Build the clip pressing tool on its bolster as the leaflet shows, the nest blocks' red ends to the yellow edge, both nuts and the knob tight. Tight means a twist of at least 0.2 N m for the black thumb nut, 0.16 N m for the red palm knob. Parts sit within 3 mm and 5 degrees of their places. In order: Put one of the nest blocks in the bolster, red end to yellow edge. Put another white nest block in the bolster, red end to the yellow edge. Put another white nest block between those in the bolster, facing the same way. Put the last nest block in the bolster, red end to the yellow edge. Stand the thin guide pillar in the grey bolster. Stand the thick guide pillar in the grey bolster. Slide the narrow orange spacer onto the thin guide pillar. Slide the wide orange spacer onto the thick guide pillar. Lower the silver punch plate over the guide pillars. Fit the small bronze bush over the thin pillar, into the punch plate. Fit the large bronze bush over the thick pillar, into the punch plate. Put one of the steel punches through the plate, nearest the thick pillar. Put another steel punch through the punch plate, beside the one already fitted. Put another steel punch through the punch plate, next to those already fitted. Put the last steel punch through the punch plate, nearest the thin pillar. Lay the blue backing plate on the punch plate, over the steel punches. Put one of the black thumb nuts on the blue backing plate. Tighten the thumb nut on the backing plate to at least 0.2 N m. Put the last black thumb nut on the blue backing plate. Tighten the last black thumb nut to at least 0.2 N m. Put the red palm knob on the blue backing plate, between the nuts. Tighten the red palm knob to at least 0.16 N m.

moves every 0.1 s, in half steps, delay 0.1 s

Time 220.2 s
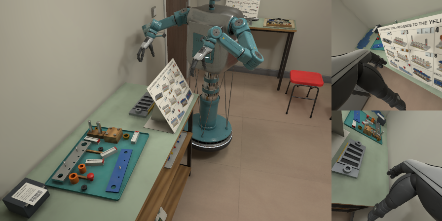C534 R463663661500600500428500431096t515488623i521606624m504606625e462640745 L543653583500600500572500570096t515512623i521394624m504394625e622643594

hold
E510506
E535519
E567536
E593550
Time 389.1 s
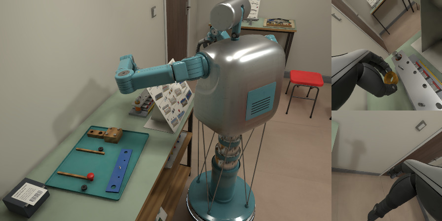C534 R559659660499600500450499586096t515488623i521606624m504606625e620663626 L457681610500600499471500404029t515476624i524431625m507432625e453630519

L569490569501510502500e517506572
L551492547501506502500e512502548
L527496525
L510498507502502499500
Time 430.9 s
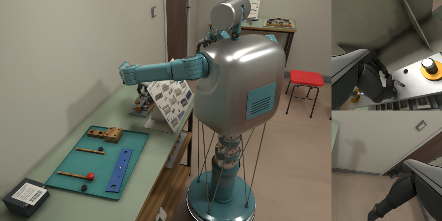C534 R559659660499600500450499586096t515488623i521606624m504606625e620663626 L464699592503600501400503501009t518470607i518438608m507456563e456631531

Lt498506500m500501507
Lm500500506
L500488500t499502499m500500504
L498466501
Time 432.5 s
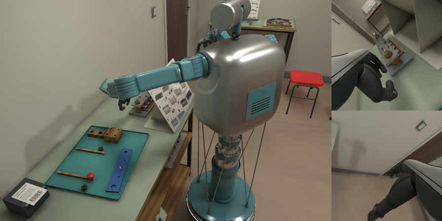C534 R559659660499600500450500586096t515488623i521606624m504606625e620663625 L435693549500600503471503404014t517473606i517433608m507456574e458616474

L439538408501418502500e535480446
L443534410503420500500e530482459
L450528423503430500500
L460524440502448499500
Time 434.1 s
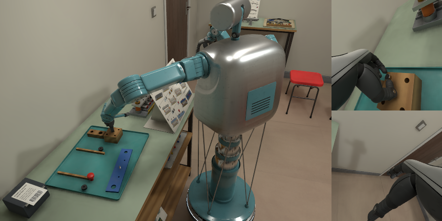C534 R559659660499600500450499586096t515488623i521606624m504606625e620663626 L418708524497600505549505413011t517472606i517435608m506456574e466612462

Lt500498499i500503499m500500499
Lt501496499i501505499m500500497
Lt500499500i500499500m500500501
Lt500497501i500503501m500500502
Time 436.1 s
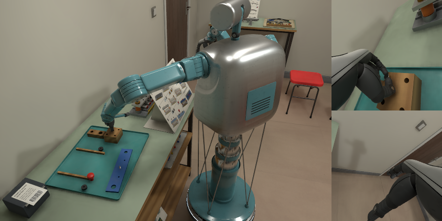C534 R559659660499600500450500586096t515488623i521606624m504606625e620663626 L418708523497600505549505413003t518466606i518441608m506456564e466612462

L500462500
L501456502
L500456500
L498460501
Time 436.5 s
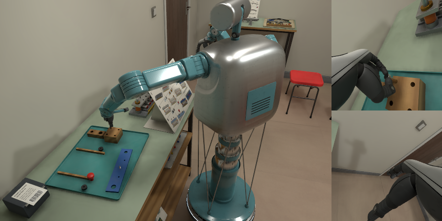C534 R559659660499600500450499586096t515488623i521606624m504606625e620663626 L418699524497600505549505413003t518466606i518441608m506455563e467607461

L498470501
L500486500
hold
hold
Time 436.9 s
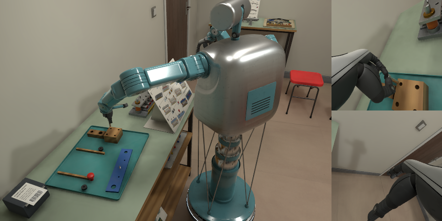C534 R559659660499600500450499586096t515488623i521606624m504606625e620663626 L418694523497600505549505413003t518466606i518441608m506455563e469603459

hold
L517492520499520498500
L536482543497542500500
L552472566497564500500
L561466582499580498500
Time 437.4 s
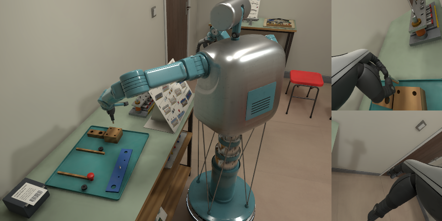C534 R559659660499600500450499586096t515488623i521606624m504606625e620663626 L423692529498600504531504405003t518466606i518441608m506455563e468605459

L566462593499588498500
L567460597500592500500
L568458599502592499500
L567460600500590497500
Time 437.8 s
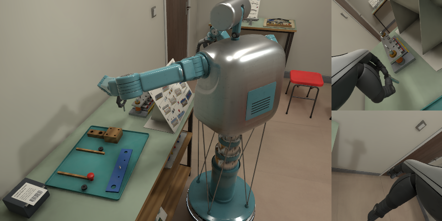C534 R559659660499600500450499586096t515488623i521606624m504606625e620663626 L437684549501600503466503406003t518466606i518441608m506455563e462612467

L566464598500590497500
L566470595500590497500
L562498591502584499500
L554528582502576499500
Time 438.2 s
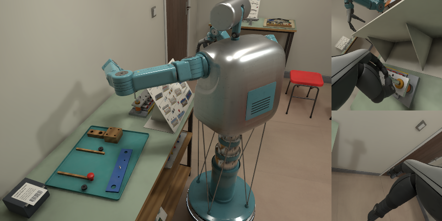C534 R559659660499600500450499586096t515488623i521606624m504606625e620663626 L451677570504600503415505447003t518466606i518441608m506455563e452620490

L541542561500558497500
L529542541502538499500
L516526518502518499500
L503508505500506500500
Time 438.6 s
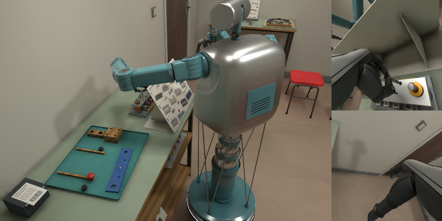C534 R559660660499600500450500586096t515488623i521606624m504606625e620663626 L460685581506600502402507483003t518466606i518441608m506455563e452628513

hold
L500500500
L500502500501498502500
L500512497504500502500
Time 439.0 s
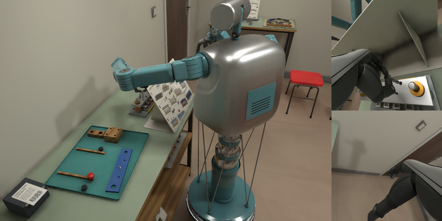C534 R559659660499600500450499586096t515488623i521606624m504606625e620663626 L460686582506600502402506484003t518466606i518441608m506455563e452628515

L502520496505500504500
L503522498e500502493
L502518499
L498510501
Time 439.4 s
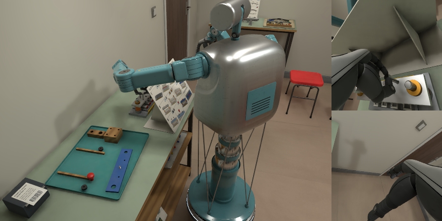C534 R559660660499600500450500586096t515488623i521606624m504606625e620663626 L460690581504600504401505484003t518466606i518441608m506455563e452629513

L500504500
hold
hold
L500512500
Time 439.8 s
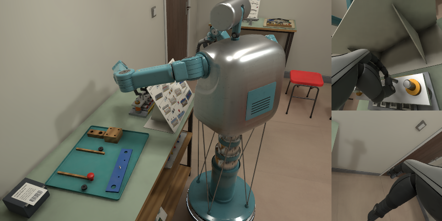C534 R559659660499600500450499586096t515488623i521606624m504606625e620663626 L460690581504600504401505484003t518466606i518441608m506455563e452629513

L500524500
L500530500
L500530500
L502524499
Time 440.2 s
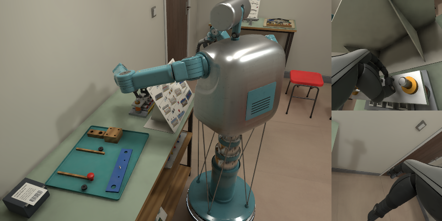C534 R559659660499600500450499586096t515488623i521606624m504606625e620663626 L460695581504600504401505484003t518466606i518441608m506455563e452631514

L502518499
L502510499
L501504502
hold
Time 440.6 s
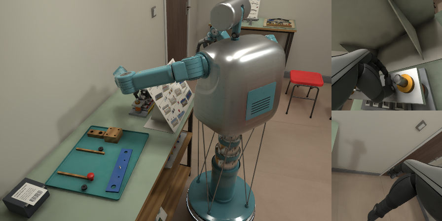C534 R559659660499600500450500586096t515488623i521606624m504606625e620663626 L460699581504600504401505484003t517466606i518441608m506455563e453633515

L500500500
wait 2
Lt501497499i501503499
Lt500501500i500501500
Li500499500
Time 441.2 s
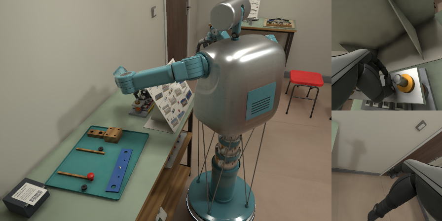C534 R559659660499600500450500586096t515488623i521606624m504606625e620663626 L460699581504600504401505484003t518466606i518441608m506455563e453633515

Lt500502500i500498500
Lt500502500i500497499
Lt500503500
Lt500505501i499495500m500501504
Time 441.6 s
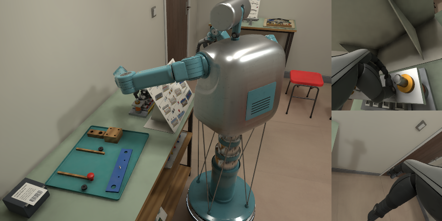C534 R559659660499600500450499586096t515488623i521606624m504606625e620663626 L460699581504600504401505484007t518469606i518438608m506455563e453633515

Lt500503500m500502507
Lm500501509
hold
L500488500m500499504
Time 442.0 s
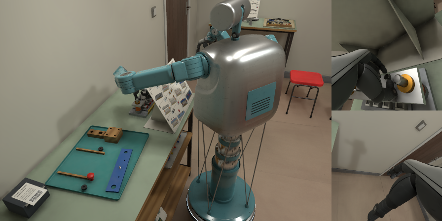C534 R559659660499600500450499586096t515488623i521606624m504606625e620663626 L460699581504600504401505484012t518473607i517434608m506457569e453633515

L500464500m500499502
L498444494500492500500m500500502e490468480
L497432485499478498500e490462455
L494440467498456497500m500500501
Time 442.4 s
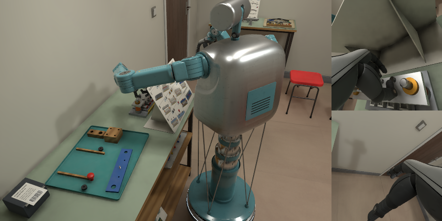C534 R559660660499600500450500586096t515488623i521606624m504606625e620663626 L460692581504600504402505482013t518473606i517434608m506456573e452629512

L493464449498432497500
L492484437496416498500
L492492434495412496500
L492492437497412495500
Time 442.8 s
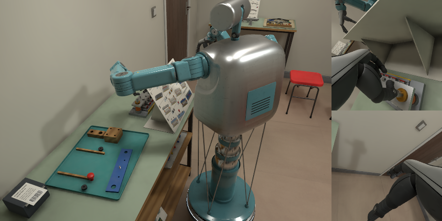C534 R559659660499600500449500586096t515488623i521606624m504606625e620663626 L458683571503600504420505440012t518473606i517434608m506457574e452622491

L492492437498412497500
L491494435498414497500
L491496435498416497500
L490500438496418498500e549450438
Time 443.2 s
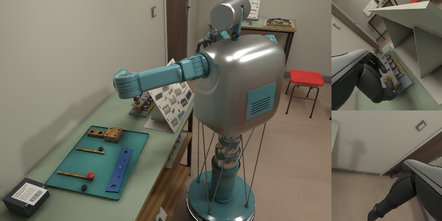C534 R559659660499600500450500586096t515488623i521606624m504606625e620663626 L456682557503600503473504404013t518473606i517434608m506457574e462611468

L490502438496424498500e550464442
L489504437498426497500e548478451
L488508428498422497500e555494446
L487510421497416500500e559512445
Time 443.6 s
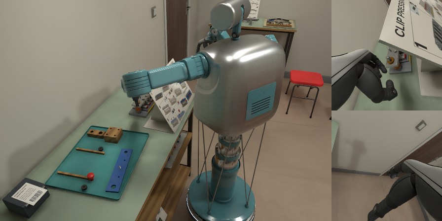C534 R559660660499600500450500586096t515488623i521606624m504606625e620663626 L454682542503600502537501407013t518473606i517434608m506457574e475603453

L485512417497412500500e558524451
L483516414497412500500e555528456
L481526405497412500500e550528464
L481534398497412500500e543530474
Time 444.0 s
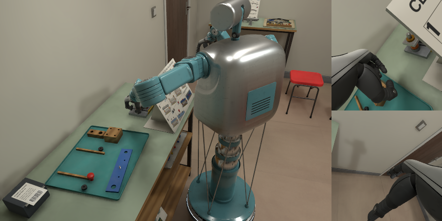C534 R559660660499600500450500586096t515488623i521606624m504606625e620663626 L451686524503600502585499447013t518473606i517434608m506457574e488608443

L480542394497416500500e536528479
L481544391496422501500e533524481
L481546388494428499500e532520482
L482546385497434500500
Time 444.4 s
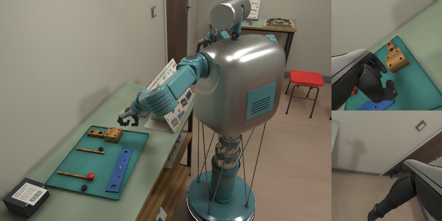C534 R559659660499600500450499586096t515488623i521606624m504606625e620663626 L447693504501600502600499499013t518473606i517434608m506457574e494613439

L482546385497442500500e521504492
L483548387496448501500e502488499
L484546388496456501500e502490499
L486542394498464501500e500488500
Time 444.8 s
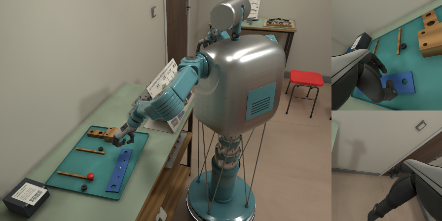C534 R559659660499600500450499586096t515488623i521606624m504606625e620663626 L443703479501600501591499542013t518473606i517434608m506457574e498614437

L489536412498472501500e494490502
L491528435498480501500
L494516465498490501500
L498504487
